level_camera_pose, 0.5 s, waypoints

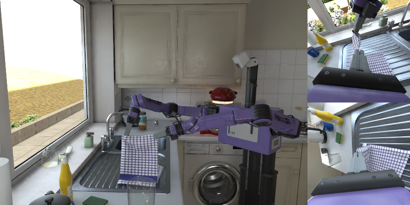R -149 392 1372, -28 82 -50, -13 49 86, 2. L 14 396 1343, -93 34 16, 29 38 88, 3. Camera 634, 0 15 99, 100 0 0
R463598593472582450487549586002 L504599586407534516529538588003

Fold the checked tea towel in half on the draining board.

R459590567444566450493557582002 L499589560403524507509506599001
